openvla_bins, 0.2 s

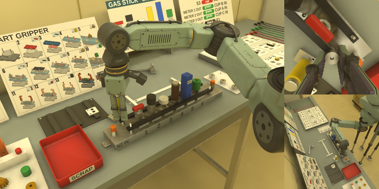R -66 57 738, 4 83 55, -16 55 -82, 22. Base. Camera 526, -4 -84 -55

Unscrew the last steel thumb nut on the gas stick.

128 128 128 125 52 78 27 128 128 128
